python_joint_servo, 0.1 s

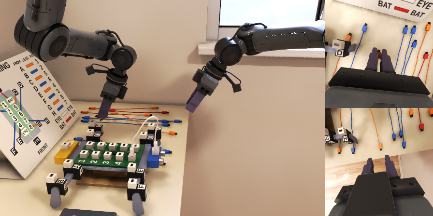R joints 25 16 -53 79 -58 -33 20, 393 41 116, 0 50 -87, 100 0 0, 34. L joints 10 25 -21 78 -75 -85 4, 381 338 76, -4 39 -92, 100 6 -2, 13. Torso joints 661. Base. Camera -569 13 504, 92 12 -38, 13 -99 0
right.servo_j([0.442, 0.284, -0.928, 1.385, -1.012, -0.567, 0.341])
right.gripper.move(0.034)
left.servo_j([0.169, 0.430, -0.363, 1.370, -1.305, -1.475, 0.066])
left.gripper.move(0.013)
torso.move(0.661)
base.move(0.000, 0.000, 0.000)

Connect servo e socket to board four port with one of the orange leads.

left.servo_j([0.144, 0.435, -0.280, 1.401, -1.360, -1.387, 0.048])
left.gripper.move(0.000)
